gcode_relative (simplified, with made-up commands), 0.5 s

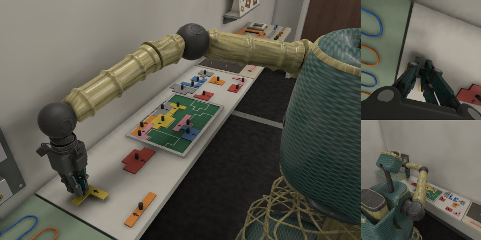R 716 433 44, 0 0 -100, -11 -99 0, 12. Camera 242 836 657, 30 -76 -57, -93 -37 1

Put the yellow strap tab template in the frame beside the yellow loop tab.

G91 G1 X-14.1 Y-81.8 Z39.9 A0.0 B0.0 C0.0 S6.7
